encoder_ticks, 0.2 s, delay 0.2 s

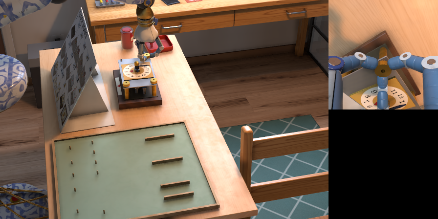R joints -15 69 -5 44 5 67 74, 681 151 84, 0 0 -100, 47 -88 0, 18, tips 0 -17 132, 15 8 131, -16 8 131. Torso joints 583. Base. Camera 420 -1661 1183, 14 79 -59, 98 -19 -2
1873,2833,1991,2554,2109,2807,2885,18,0,-17,132,15,8,131,-16,8,131,583,0,0,2048

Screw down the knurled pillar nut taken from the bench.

1831,2837,1879,2557,2217,2811,3481,4,0,-11,128,5,3,124,-6,3,125,583,0,0,2048
